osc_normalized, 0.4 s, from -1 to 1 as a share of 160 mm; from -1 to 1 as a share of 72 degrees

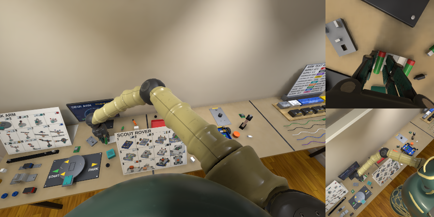R 686 324 804, 0 0 -100, 13 -99 0, 27. Base. Camera 129 -14 1673, 66 -12 -74, -18 -98 0

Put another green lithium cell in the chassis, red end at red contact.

[-0.005, 0.000, -0.026, 0.000, 0.000, 0.000, 0.51, 0.000, 0.000, 0.000]
